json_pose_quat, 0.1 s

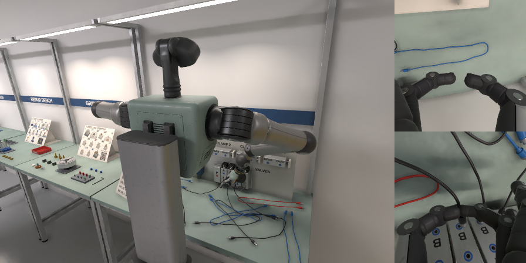R 475 -92 68, 22 27 -94, -11 96 25, 0, tips 0 -8 128, 23 78 145, 0 4 130, -23 78 145. L 458 501 203, 6 -3 -100, 34 94 0, 11, tips 0 15 129, 23 -101 130, 0 -14 131, -23 -101 130. Base. Camera -594 -458 793, 83 47 -31, 48 -88 -5
{"right": {"position": [0.475, -0.092, 0.068], "rotation": [0.118, -0.042, 0.983, 0.135], "gripper": 0.000, "thumb": [0.000, -0.008, 0.128], "index": [0.023, 0.078, 0.145], "middle": [0.000, 0.004, 0.130], "ring": [-0.023, 0.078, 0.145]}, "left": {"position": [0.458, 0.501, 0.203], "rotation": [0.034, 0.173, 0.984, -0.007], "gripper": 0.011, "thumb": [0.000, 0.015, 0.129], "index": [0.023, -0.101, 0.130], "middle": [0.000, -0.014, 0.131], "ring": [-0.023, -0.101, 0.130]}, "base": [0.000, 0.000, 0.000]}

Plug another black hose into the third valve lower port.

{"right": {"position": [0.486, -0.092, 0.054], "rotation": [0.121, -0.041, 0.983, 0.135], "thumb": [0.000, -0.001, 0.124], "index": [0.023, 0.077, 0.145], "middle": [0.000, -0.007, 0.123]}, "left": {"position": [0.457, 0.501, 0.203], "thumb": [0.000, 0.016, 0.129], "index": [0.023, -0.103, 0.129], "ring": [-0.023, -0.103, 0.129]}}
